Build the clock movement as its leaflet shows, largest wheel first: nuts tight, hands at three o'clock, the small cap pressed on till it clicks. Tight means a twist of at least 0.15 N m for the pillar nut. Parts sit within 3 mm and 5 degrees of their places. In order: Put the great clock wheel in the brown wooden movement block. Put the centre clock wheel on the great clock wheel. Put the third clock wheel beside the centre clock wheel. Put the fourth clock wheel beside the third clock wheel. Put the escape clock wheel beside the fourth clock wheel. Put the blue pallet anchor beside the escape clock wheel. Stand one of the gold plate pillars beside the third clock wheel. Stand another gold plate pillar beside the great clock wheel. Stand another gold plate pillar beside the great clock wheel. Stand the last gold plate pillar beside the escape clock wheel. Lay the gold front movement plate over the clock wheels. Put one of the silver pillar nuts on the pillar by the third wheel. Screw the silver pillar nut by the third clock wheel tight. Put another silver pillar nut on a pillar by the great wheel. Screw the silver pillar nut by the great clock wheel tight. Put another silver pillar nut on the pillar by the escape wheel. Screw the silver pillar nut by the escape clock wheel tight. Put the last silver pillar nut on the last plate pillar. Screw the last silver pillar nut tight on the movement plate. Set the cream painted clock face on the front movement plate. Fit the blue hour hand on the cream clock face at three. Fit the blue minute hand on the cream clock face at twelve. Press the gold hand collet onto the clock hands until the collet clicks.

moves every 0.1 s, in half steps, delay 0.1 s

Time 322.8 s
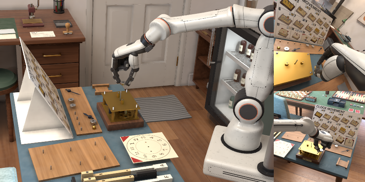C527 R497699664496600501405496531009t521545677i522587678m510564590r485561580l468559573e630615632

R504498499m499499504l501499503
R512500491m500499504r500499503l501499503
R522502480
R523504478
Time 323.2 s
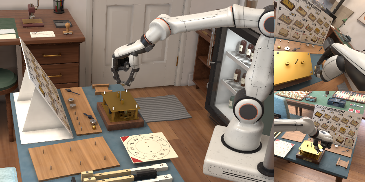C527 R498699663497600501405497531009t521545677i522588678m509562593r485560583l469558576e631615632

R518502483t501505499i501495499
R510504491t501506499i501494499
R503504497m499501500r500500499l501500499
R502508500t500505499i500495499l501500500
